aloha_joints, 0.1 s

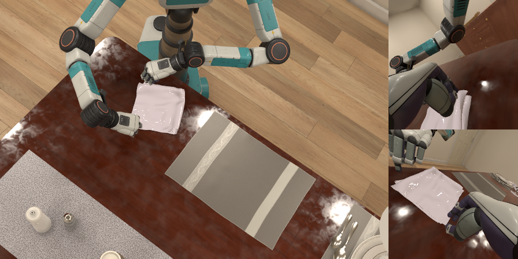R joints 44 45 -26 82 90 -95 -56, 509 -273 39, -20 4 -98, 21 98 0, 14, tips 15 33 122, 24 62 123, 7 61 123, -9 31 78, -18 32 71. L joints 61 22 -84 120 47 -42 12, 329 -186 56, 3 -34 -94, -8 94 -34, 0, tips 21 -45 80, 18 -49 119, 6 -36 87, -9 -32 78, -20 -32 71. Torso joints 321. Camera 1191 -333 1557, -38 18 -91, 17 98 12
[1.066, 0.384, -1.467, 2.090, 0.827, -0.739, 0.211, 0.00, 0.021, -0.045, 0.080, 0.018, -0.049, 0.119, 0.006, -0.036, 0.087, -0.009, -0.032, 0.078, -0.020, -0.032, 0.071, 0.766, 0.785, -0.452, 1.426, 1.577, -1.650, -0.975, 0.15, 0.015, 0.033, 0.122, 0.024, 0.062, 0.123, 0.007, 0.061, 0.123, -0.009, 0.031, 0.078, -0.018, 0.032, 0.071, 0.321]

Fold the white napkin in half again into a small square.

[1.066, 0.384, -1.467, 2.089, 0.828, -0.738, 0.210, 0.00, 0.021, -0.045, 0.079, 0.018, -0.049, 0.120, 0.007, -0.037, 0.088, -0.008, -0.031, 0.078, -0.020, -0.032, 0.071, 0.782, 0.761, -0.458, 1.353, 1.598, -1.675, -1.000, 0.15, 0.015, 0.033, 0.122, 0.024, 0.062, 0.123, 0.007, 0.062, 0.123, -0.009, 0.031, 0.077, -0.018, 0.032, 0.071, 0.321]
